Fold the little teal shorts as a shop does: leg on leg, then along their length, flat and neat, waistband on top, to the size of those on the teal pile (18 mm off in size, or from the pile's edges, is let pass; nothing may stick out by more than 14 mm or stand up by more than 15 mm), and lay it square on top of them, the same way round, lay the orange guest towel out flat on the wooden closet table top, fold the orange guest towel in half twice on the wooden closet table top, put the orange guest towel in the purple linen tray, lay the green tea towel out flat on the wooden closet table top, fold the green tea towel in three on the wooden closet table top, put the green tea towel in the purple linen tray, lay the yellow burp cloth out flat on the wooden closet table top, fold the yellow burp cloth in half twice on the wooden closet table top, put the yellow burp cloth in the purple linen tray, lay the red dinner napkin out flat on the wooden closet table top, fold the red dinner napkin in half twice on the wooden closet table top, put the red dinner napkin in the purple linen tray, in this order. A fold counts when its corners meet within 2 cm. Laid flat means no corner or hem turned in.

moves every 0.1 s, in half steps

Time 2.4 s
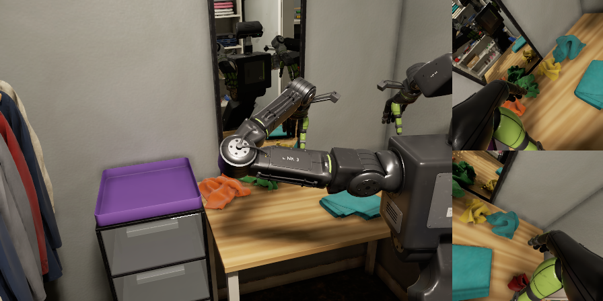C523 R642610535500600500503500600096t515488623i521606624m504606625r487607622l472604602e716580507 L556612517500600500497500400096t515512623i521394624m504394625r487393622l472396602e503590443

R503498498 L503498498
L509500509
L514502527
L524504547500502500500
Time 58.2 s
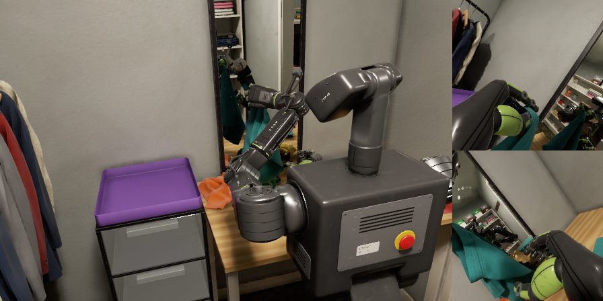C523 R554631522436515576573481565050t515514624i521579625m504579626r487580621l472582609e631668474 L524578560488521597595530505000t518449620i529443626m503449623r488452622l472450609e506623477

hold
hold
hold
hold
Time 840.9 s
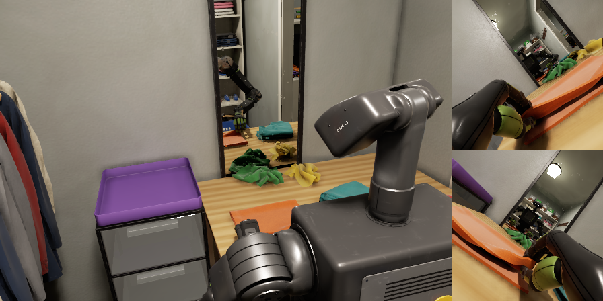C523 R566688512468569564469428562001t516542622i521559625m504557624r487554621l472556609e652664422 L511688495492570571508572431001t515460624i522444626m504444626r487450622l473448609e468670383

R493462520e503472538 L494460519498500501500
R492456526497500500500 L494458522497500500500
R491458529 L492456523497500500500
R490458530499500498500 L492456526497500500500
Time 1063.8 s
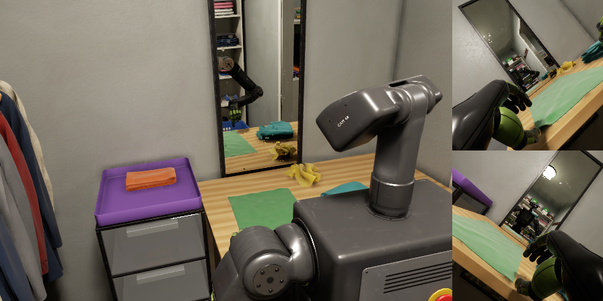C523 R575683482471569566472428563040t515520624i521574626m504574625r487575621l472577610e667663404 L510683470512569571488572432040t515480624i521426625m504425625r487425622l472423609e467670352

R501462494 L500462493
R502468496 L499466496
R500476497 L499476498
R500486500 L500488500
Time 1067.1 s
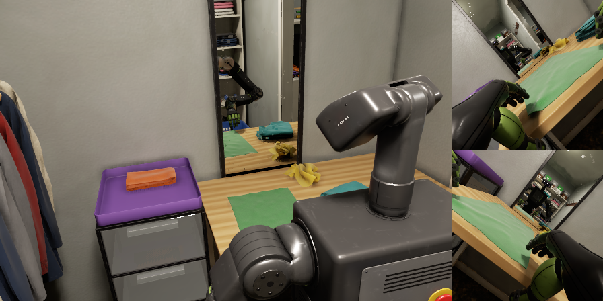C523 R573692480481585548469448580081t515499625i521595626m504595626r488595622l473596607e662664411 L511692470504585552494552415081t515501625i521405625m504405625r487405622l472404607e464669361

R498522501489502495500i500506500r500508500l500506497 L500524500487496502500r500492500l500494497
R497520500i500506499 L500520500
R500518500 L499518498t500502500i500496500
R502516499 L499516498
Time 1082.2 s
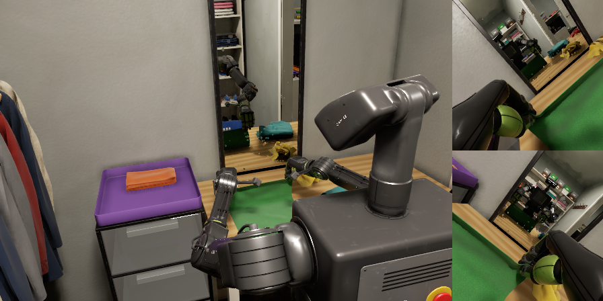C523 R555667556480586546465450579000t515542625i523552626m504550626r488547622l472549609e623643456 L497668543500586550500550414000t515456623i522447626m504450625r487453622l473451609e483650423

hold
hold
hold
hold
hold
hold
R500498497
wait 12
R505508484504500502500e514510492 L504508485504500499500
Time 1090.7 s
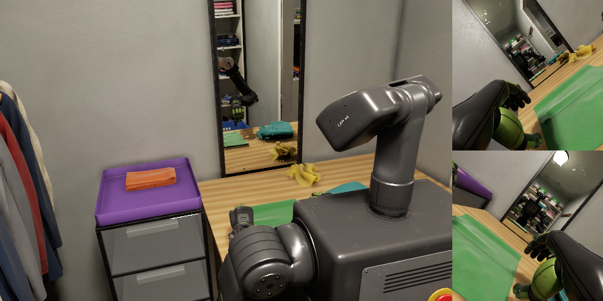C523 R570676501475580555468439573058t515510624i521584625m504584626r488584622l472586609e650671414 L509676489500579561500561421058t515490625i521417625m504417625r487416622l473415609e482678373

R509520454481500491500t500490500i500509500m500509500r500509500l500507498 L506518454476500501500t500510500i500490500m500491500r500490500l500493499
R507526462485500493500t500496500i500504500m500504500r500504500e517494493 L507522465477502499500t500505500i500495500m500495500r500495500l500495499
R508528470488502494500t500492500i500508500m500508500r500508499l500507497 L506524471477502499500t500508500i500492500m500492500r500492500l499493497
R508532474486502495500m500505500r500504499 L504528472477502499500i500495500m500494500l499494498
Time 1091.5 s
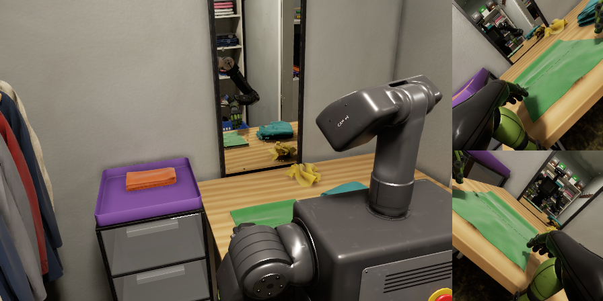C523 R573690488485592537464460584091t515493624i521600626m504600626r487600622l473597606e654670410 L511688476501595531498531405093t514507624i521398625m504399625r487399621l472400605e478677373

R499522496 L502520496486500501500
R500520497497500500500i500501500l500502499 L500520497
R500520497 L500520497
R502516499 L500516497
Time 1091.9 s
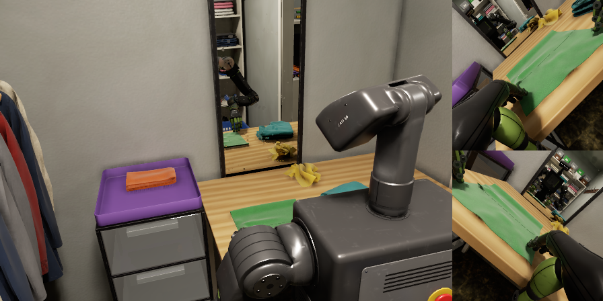C523 R573695487486593534464464586095t515491624i521601626m504602626r487603622l472601604e653671410 L511693475500597525498525403096t515509624i521397625m504398625r487397622l473402605e479677374

R502514499 L499512498
R500510497 L499510498
R500506493 L500506493502500499500
R501504487504500502500 L501502487504500499500
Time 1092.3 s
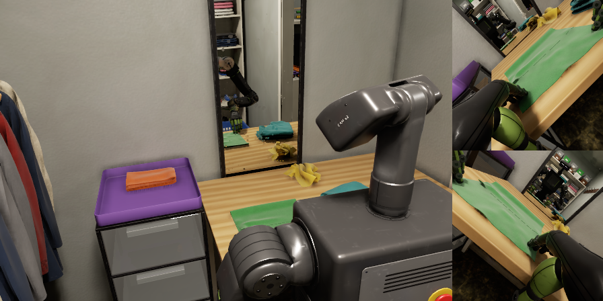C523 R573697487486593534464463586096t515491624i521603625m504603625r487603622l472601604e653671408 L511696475501597526498526403096t515509624i521397625m504397625r487397622l473402605e479677372

R503508483511500505500 L503506483514498499500m500501500
R503510483518500507500 L503510480524498499500
R503512483521500509500 L505514479530500500500
R501514482523500511500i500498501m501498500 L504516482530500500500
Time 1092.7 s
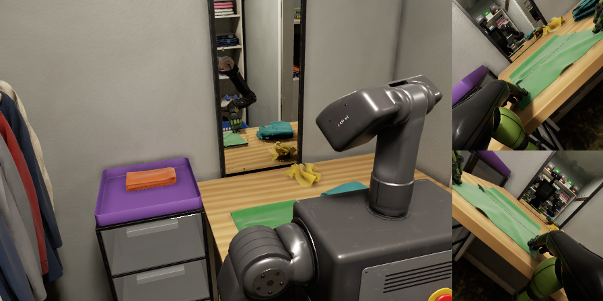C523 R573699484481588545466452581096t515491624i521603625m504604625r487603622l472601604e654673399 L511698472501592540499540408096t515509624i521397625m504398625r487397622l473402605e481678361

R503512483521498509500 L503514483527500500500
R503512483520498507500t500501500i500499500m500499500r500497500l500498501e486510441 L503512483524500499500i500501500
R504510485519500509500i500499500m500498500r500499500l500501500 L505512484524500499500
R502510486518500507500i500499500m500498500r500499500l499500500 L504510485524498499500t500498500r500502500l499499499
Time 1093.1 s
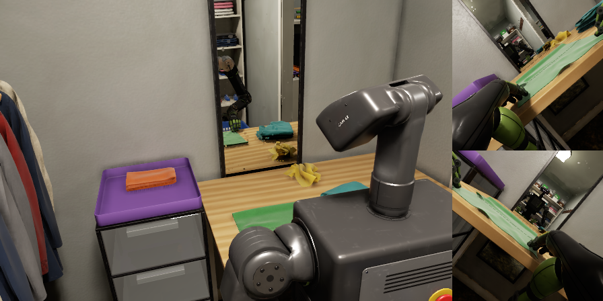C523 R574701481475578557469438572094t515492624i521601626m504602625r487601622l472601604e650676386 L512700469501582557499557418096t515509624i521398625m504398625r487397622l473402605e489679349

R501510487518500507500t500505501m500498500r500496500l500497501 L502510486522498499500i500502500m500501500r500501500l499498499
R502508489518500507500t500502500m500498500r500499500l500499500 L503510488522500499500m501500500r500503500l499499500
R500506490519500509500t500504501i500502499r500497500l500499501 L502508489523500501500t500494501i500504501m500502500r500506500l500501501
R500508490518500507500t500508501i500499500m500497500r500498500 L502508489523498501500t500498500i500501500m500501500r500503500l499500500
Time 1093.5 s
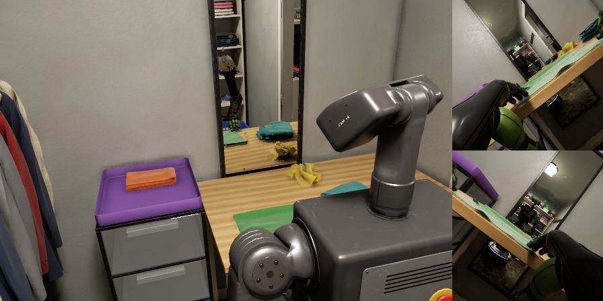C523 R574702479470568567473427562089t516495625i521598626m504600625r487599622l473596606e635679369 L513702466501571570499570429092t515506624i521400625m504398625r487401622l472402606e501680341

R501512487516500505500t499500500i500501499m500498500r500499500l499502499 L502508489524498499500t500494501i500503501m500502500r500504500l500502501
R502510489515500507500r500501500l500502499e379490457 L502508489522500499500t500501500i500501500m500503500r500498500l500497499
R501508494511500505500i501503499e461496487 L502506493513500501500
R503504500t500504500m500498500r500498500l500498501e521502505
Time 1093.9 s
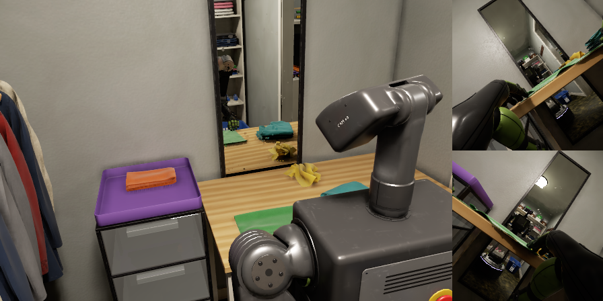C523 R574703477467559574476419554087t515496625i520598626m504598625r487598622l472599605e613678359 L513703464500560580500580440087t515504625i521401626m504401625r487402622l473403606e515679338

Rt500499500m499500500r500501500l500500501e540504508
Ri500501499r500501500e539504509
Ri500501499e534502510
Ri500501499e529502509
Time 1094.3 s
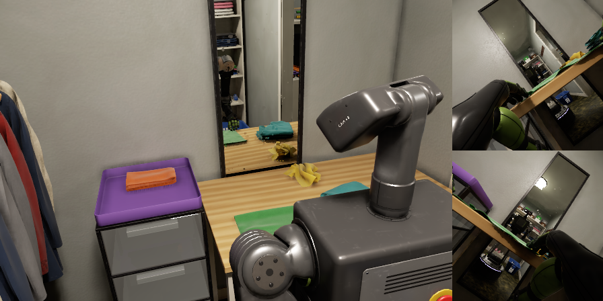C523 R574703477467559574476419554088t515495625i521598626m503598625r487599622l472597606e621679361 L513703464500560580500580440088t515504625i521401626m504402625r487401622l473403606e515679338

Ri500501499m501500500e524500509
Ri500501499e523500508
Rt500502500i500504499m500499500r500497500l500499500
Rt500509501i499500500m500497500e519502509
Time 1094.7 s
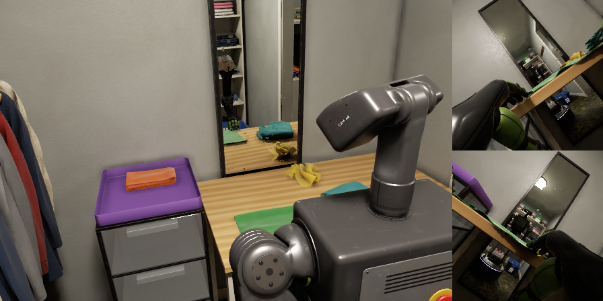C523 R574703477468559574476419554088t515496625i521600626m504598625r487597622l473595607e626679362 L514703464500560580500580440088t515504625i521401626m504402625r487401622l473403606e515679338

Rt501516502i500496501m500495500r500497500e524500509
Rt501516501i500493501m500493500r500498500
Rt500492498i500499499m500501500r500503500l499506498e518500507
Re521500509
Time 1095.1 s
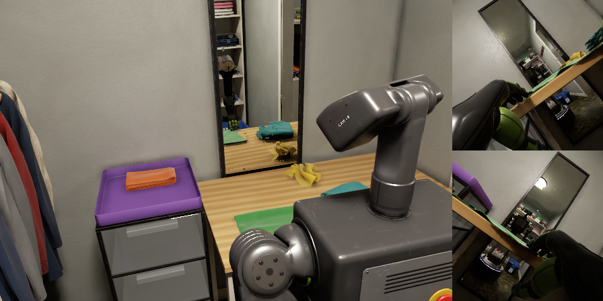C523 R574703477467559574476419553073t516509626i521597626m504596625r487596622l473594607e629679364 L513703464500560580500580440088t515504625i521401626m504402625r487401622l473403606e515679338

Rt499486498i500501498r500503500e521500509
Re520498510
Rt500499500i500498499m500499500r500499500l500501500e521498512 Lm500501500l499500500
R499500498503500500500t500501500i500498500m500499501 L500502500504500499500t500497500i500501500r500506500l499503501
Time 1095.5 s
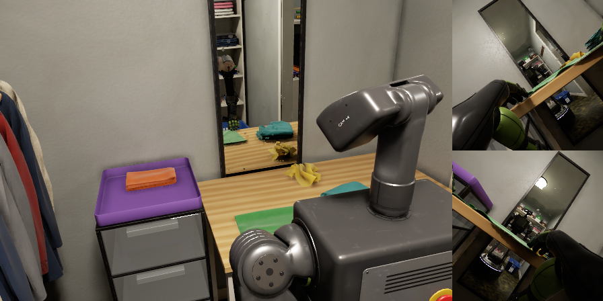C523 R574703477468559574476419554088t515495624i521598624m504599625r487599622l473597606e634679366 L514703464500560580500580440088t515504625i521401626m504402625r487401622l473403606e515679338

R498502494508500504500t500502500i500498501m500498501r500498500 L501504494512500499500t501491501i500504501m500503500
R501504492509500506500i500498501m500497500e527498513 L501506492514500499500t500497500i500501500m500501500
R501502492508498504500i500497501m500497500e524498512 L501504492510500500500t500492501i500505501m500504500r500502500l500499500
R499500496i500497501m500497500e511498505 L501502494t500504499i500501499m500501500r500496500l499494498
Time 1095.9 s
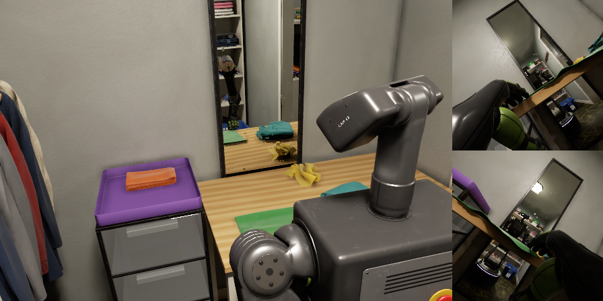C523 R574704476466553577478415549085t515497624i521598625m504598625r487597622l473598606e638678368 L514703463500553585500585447081t515498625i521403626m504403625r487407622l473409608e521679338

Re503498500
R498500501500500500500 L498500501500500500500i500501499
Rm500498500 Ll500498499
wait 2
L500502503i499501501
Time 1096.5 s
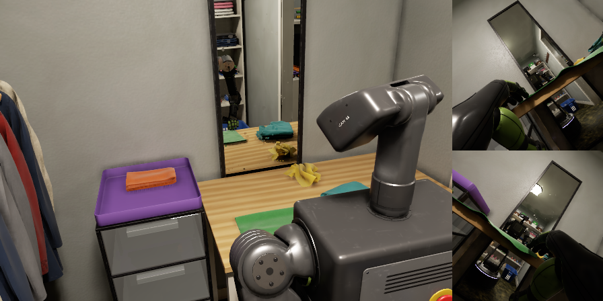C523 R574703475465553578478415548084t515497624i521596625m504596625r487597622l473598606e639678368 L514703462500553585500585447084t515502624i521404625m504403625r487403622l473404607e521678338

L498502504
L498502504
hold
hold
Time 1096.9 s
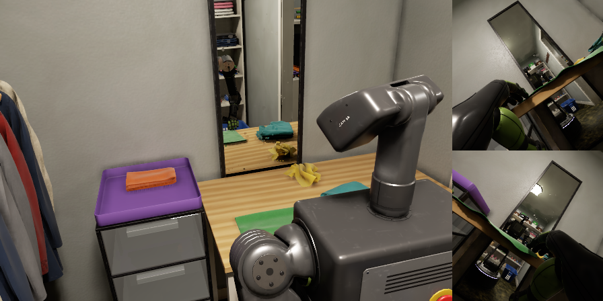C523 R574703475465553578478415548084t515497624i521596625m504596625r487597622l473598606e639678368 L514704463500553585500585447084t515502624i521403625m504403625r487403622l473404607e521678339

L500498503e493500498
Ri501498501 L501494502e490500497
L502490503e490500497
L502488506i501501500e490502500
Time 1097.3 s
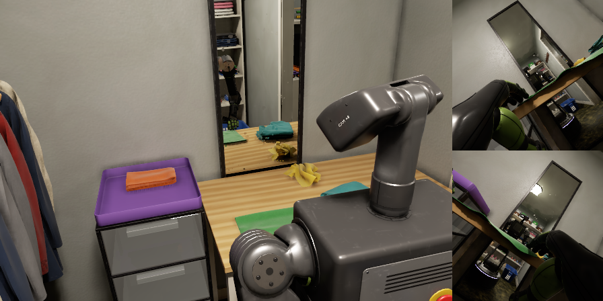C523 R574703475465553578478415548084t515497624i522597626m504596625r487597622l473598606e639678368 L514702463500553585500585447083t515502624i520404626m504404625r487403622l473404607e519678338

L500490510i501500500e491504504
L499492513e490504507
Ri499497500 L497496517i500499500e489506513
L495500521e489506518
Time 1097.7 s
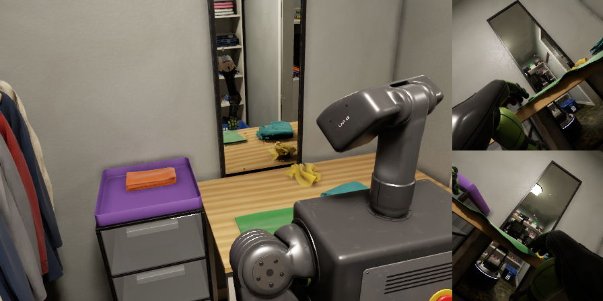C523 R574703475465553578478415548084t515497624i521596626m504596625r487597622l473598606e638678368 L514701466500553585500585447084t515502624i521404626m504404625r487403622l473404607e517679340

L496504518e492506516
L495504511e497502510
Ri500498500m500499500 L498510504e502502506
L501512502e504500505
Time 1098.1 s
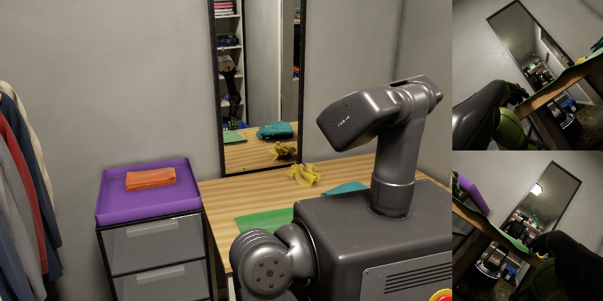C523 R574703475465553578478415548084t515497624i521596625m504596625r487597622l473598606e638678368 L514703468500553585500585447084t515502624i521404626m504404625r487403622l473404607e516680342

L501510502e502500503
L498506501e501500502
L498504501
hold
L500502500
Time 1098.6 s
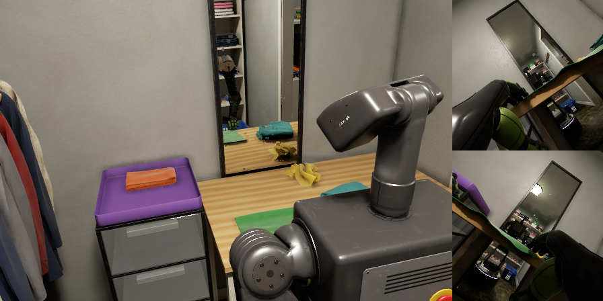C523 R574703475465553578478415548084t515497624i521596625m504596625r487597622l473598606e638678368 L514704468500552585500585448085t515502624i521402625m504402625r487403622l473404607e517680343

L500502497i500502500
L502502496
L501502494m500503500e495498494
L502502493i500503500e494498492
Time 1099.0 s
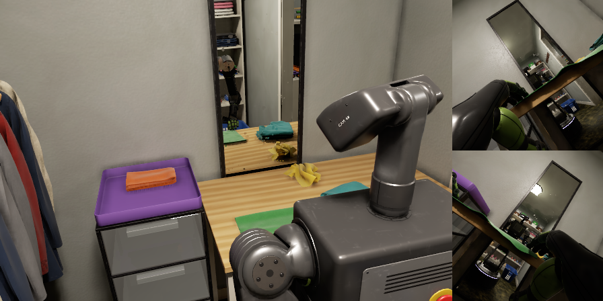C523 R574703475465553578478415548084t515497624i521596625m504596625r487597622l473598606e639678368 L514704467500553585500585447085t515502624i521403625m504402625r487403622l473404607e517680342

L503502490e496498491
L503502488m500503501e499498488
L503502488i499503501m500504501e501496487
L502502489e502496489
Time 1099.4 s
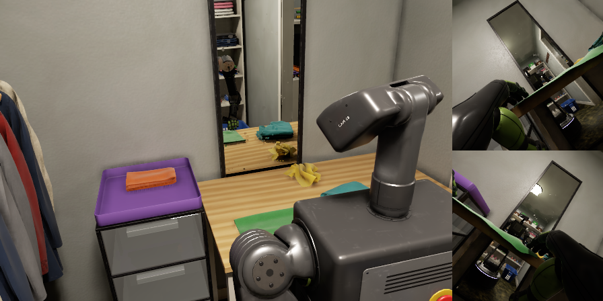C523 R574703475465553578478415548084t515497624i521596625m504596625r487597622l473598606e639678368 L515704465500553585500585447085t515502624i521403625m504402625r487403622l473404607e516679340

L501502492e501496492
Li500503501e501498494
L499504498m500504500
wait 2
Rt500502500i500496501m500498500r500499500l500501499 Lt500498500l500501501
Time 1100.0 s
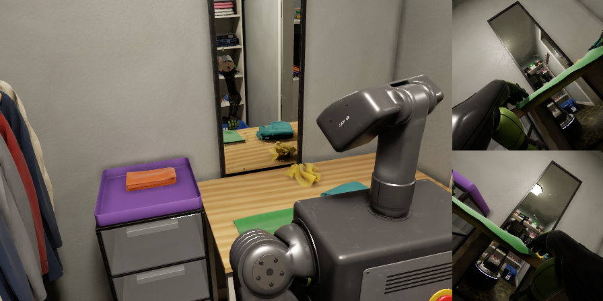C523 R574703475465553578478415548084t515497624i521596625m504596625r487597622l473598606e639678368 L515703463500552585500585448084t515502624i521404626m504403626r487403622l473404607e517679339

R498498504t500504501i500497501m500499500r500494500l500495502 L498500501t500496501i500501500m500501500r500505500l500503501
R496496505t500509501i500495501m500498500r500494500 L500496503t500487501i500505501m500503500
R498492507t500505500i500496500m500495500l500492503 L500492507t500495500i500509500m500510500l500504501
R496488508t500508500i500491500m500489500r500491500l500489502 L500488510t500493500i500510500m500510500r500509500l500510502
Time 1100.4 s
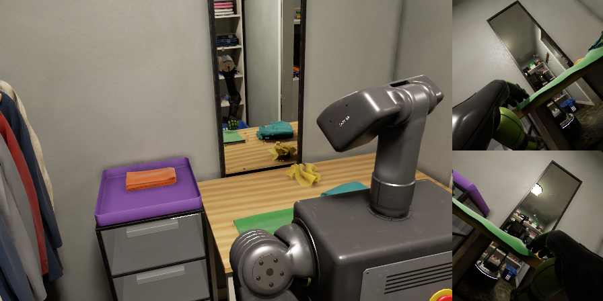C523 R574703476465553578478415548074t515504625i521593626m504594625r488591622l473592608e638678368 L515703464500553585500585447071t515493625i520407626m504407626r487407622l473408608e516679339

R496486508t500508499i500490499m500488500r500490500 L499486508t500494499i501509499m500512499r500511500
R496486508t500510500i500490500m500488500r500488500l500494500 L498488507t500492500i501510500m500512500r500511500l500507501
R496488508t500510500i500489500m500489500r500495500l500495500 L498486507t500491500i500511500m500512500r500510500l500505500
R496488508t500502500i500498500m500499500r500497500l500497500 L500486507t500495500i500503500m500501500r500504500
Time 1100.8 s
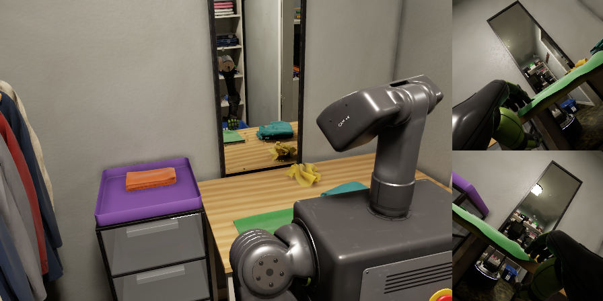C523 R573700478465553578478415548051t515515625i521581626m504580626r488579622l473582609e637679369 L515700465500553585500585447051t515486625i521420626m504420626r487420622l473418609e515679339

R495488506t500507499i500495499m500497499r500496500l500496500 L500488507t501484497i499508499m500504499r500504500l500504500
R498488507t500507500i500490500m500490500r500489500l500490500 L499488508t500493500i500510500m500510500r500510500l500508500
R498488507t500511500i500488500m500488500r500488500l500489500 L499488508t500491500i500512500m500512500r500511500l500511500
R498488504t500510500i500489500m500488500r500488500l500488500 L499488506t499495501i500511500m500512500r500510500l500511500
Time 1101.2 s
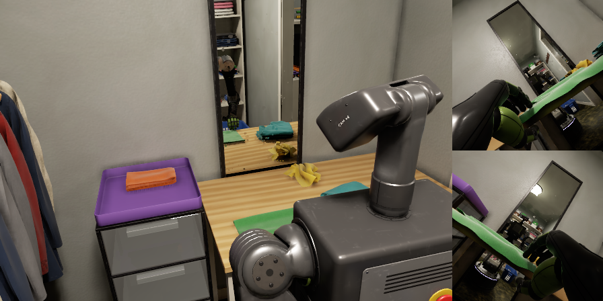C523 R572698479465553577478415548033t515523624i521571625m504571625r488570622l473572609e635679369 L515697467500553585500585447030t515475624i521431626m504430625r487430622l473427609e515680340

R500486503t500502500i500499500m500499500r500496500l500496500 L500490503t500496499i500503499m500501499l500506500
R498486501t500505499i500497500m500498500r500496500l500496500 L500490500t501487497i500507498m500503499r500505500l500505500
R498488501t500503500i500496500m500495500r500495500l500495500 L500488500t500498500i500504500m500504500r500506500l500505500
R500486500m500495500r500494500 L500486500i500502501m500504501r500506500l500505500
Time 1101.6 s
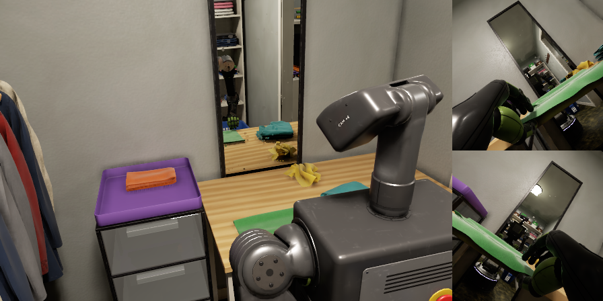C523 R572695479465553577478415548021t515529624i521565625m504566625r488563622l473565609e634679368 L515695467500553585500585447013t516465623i521439624m504435625r487438622l473435609e514680340

R500486500t500503500i500495500m500495500r500494500l500495500 L501486502t499502502i500501501m500504501r500506500l500505500
R500490500t500504500i500495500m500495500l500496500 L501488502t500498501i500504500m500505500l500505500
R500494500t500504500i500495500m500495500 L498492501t500496500i500505500m500505500
Rt500504500i500495500m500495500 L498496501t500495500i500504500m500505500
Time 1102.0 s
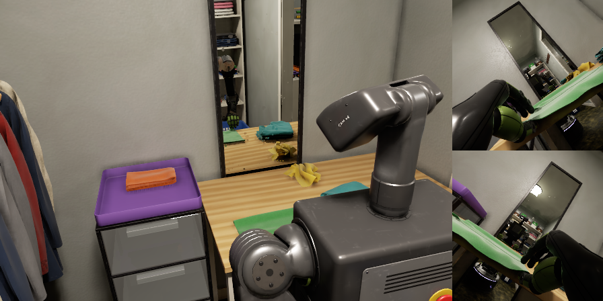C523 R572693479465553577478415548011t515533624i521559625m504559625r488557622l473559609e634679367 L515693467500553585500585447010t515466624i521442625m504441625r487444622l473441609e514680339

Rt500504500 Lt500492498i500503499m500502499r500503500l500503500
Rt500502499r500495500l500495500 Lt500496500i500504500m500505500r500506500l500505500
Rt500508498i500496499m500497499r500494500l500494500 Lt500501500i500504500m500505500r500506499l500506500
R500498503t500504500i500495500m500495500r500494500 L501498502r500506499l500506500
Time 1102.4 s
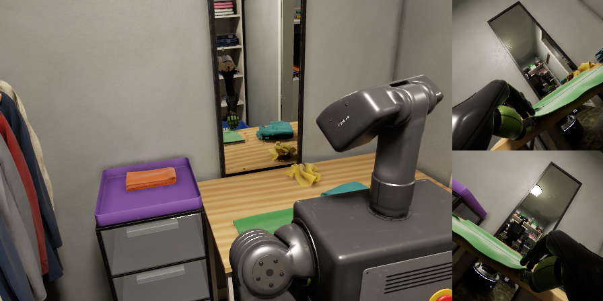C523 R572693479465553578478415548003t515538623i521555625m504556625r487553622l472555609e633679367 L515693467500553585500585447001t515462624i521446625m504446626r487449622l473446610e514679339

Rt500502501i500495500m500495500r500494499l500495500 Li500505500m500505500r500504500l500505500
R500498500t500501501i500495500m500495500l500496500 Li500504500m500505500
R500496500t500504500i500494498m500494499 L498498501i500505499m500505500
R498496501t500506500m500495500r500499500 L498496501t501490497i500505498m500503498
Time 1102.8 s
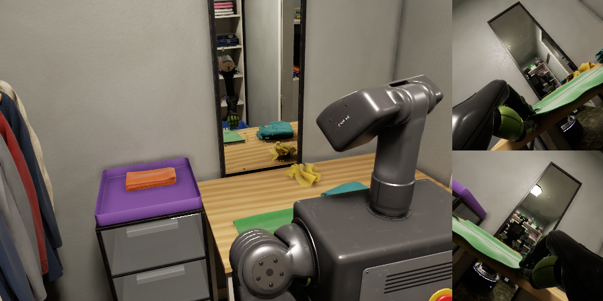C523 R572692479465553578478415548000t515538625i521551626m504550626r487547621l472550609e633679367 L515692467500553585500585447000t515466625i521451625m504451626r487452622l473451610e514679339

R498492504t500507500 L498492501t502475491i499511495m501506496
R498486504t500508498m500498499 L500486503t504464483i498517491m501509494
R499478506t501515494i499491497m501495497 L498478504
R499474506t501521491i498487495m501493496 L498474504t504471487i498517493m500508496
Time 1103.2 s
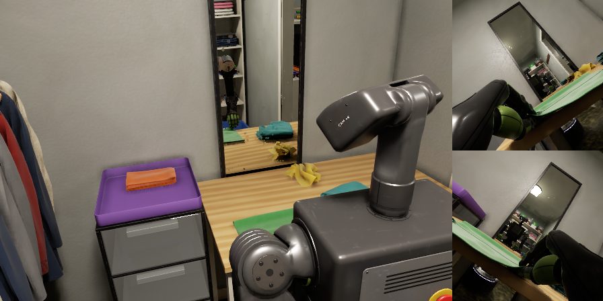C523 R572689480465553578478415548000t516539626i522551626m504549626r487547621l472549609e632679366 L515690467500553585500585447000t515461624i521450625m504451625r487453622l473451610e513680339

R498476504 L498474504t503479491i498513494m501506497
R500480503 L498480504t502485495i499511496m501504498
Rt502521492 L500488503t503484494m501505498
hold
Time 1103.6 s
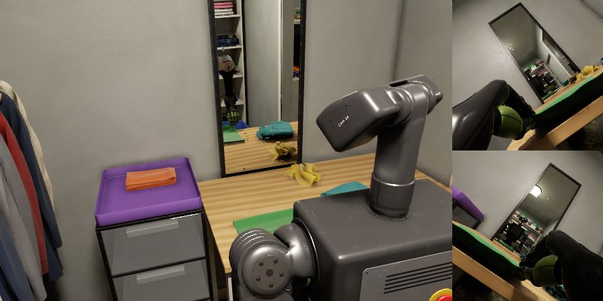C523 R572686480465553577478415548000t515540625i520550625m504549626r487547621l472549609e630680366 L514685468500553585500585447000t514462624i520449626m504451625r487453622l473451610e511680340

hold
hold
R498498501
R500496503 L500498503
R497486510493500498500 L498486507494500499500
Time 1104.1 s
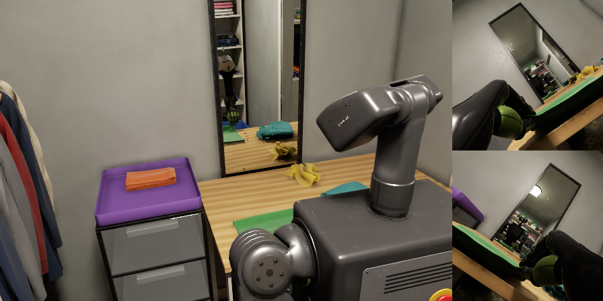C523 R572685480465553577478415549000t515540625i520550625m504549626r487547621l472549609e630680366 L514685468500553585500585447000t515462624i520449626m504451625r487453622l473451610e511680340

R496474518488500494500 L495472516487500499500
R490462530481500491500 L491460529478500501500
R487456539475500489500e400510533 L491454539473500500500
R487454549471500487500e416510564 L490452547468500501500t502481493i499512495
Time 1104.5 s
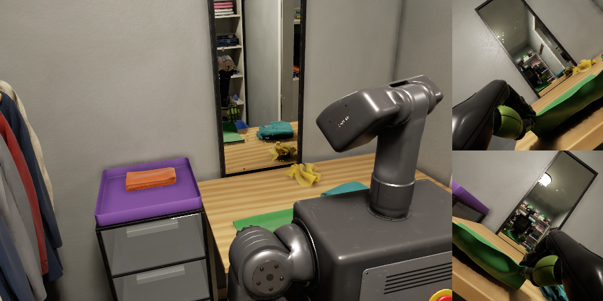C523 R570677487469567568472426561000t515540625i520550626m504549626r487547621l472549609e613681368 L513677474500567575500575433000t515462624i520449626m504451625r487453622l473451610e501681348

R490458557469500485500e440508594 L488456551466500500500t502483494i500511496
R489464560468500486500e465506612 L489462553466500500500t503479492i500513495m501506497
R491472559468502486500e489500624 L490472554466500500500t503476490i499516493m501507496e475490618
R489480555468502486500e499492624 L491480556464500502500t503473488i497517493m501508496e486484619
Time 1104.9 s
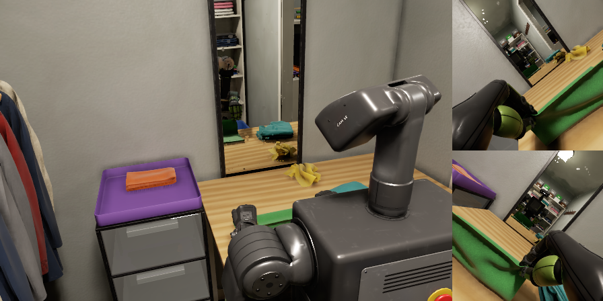C523 R567671499477583550466445576000t515540625i520550626m504549626r487547621l472549609e605683391 L510671486500583555500555417000t515460624i524450626m504451625r487453622l473451610e491681372

R486486555467500485500e501480623 L491486556463500500500t503470486i496518492m501509495e486474617
R485490558467500485500e504470624 L491490556464500499500t504467484i495519491m501510495e477460611
R486492559469500485500e510460619 L491494556466500500500t505466482i497520490e470450604
R488500558469500485500e518452613 L488500558466500500500m502511494e482448597
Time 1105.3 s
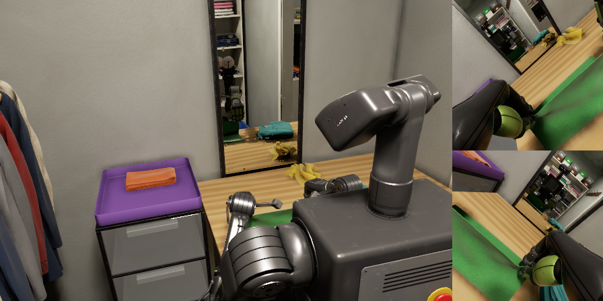C523 R564670511488595529461469587000t515540625i520550626m504549626r487547621l472549609e605676417 L508670497500595531500531405000t514459624i521449626m502452625r487453622l473451610e486673396

R488508558469498485500e521446606 L489508560466500500500e486442592
R488522558469500488500e522440598 L491520559466500500500m503510495e486440582
R488532558469500488500e518434589 L489532555466500500500e487438574
R489540555471500487500e508430579 L491542551468500501500e496440565
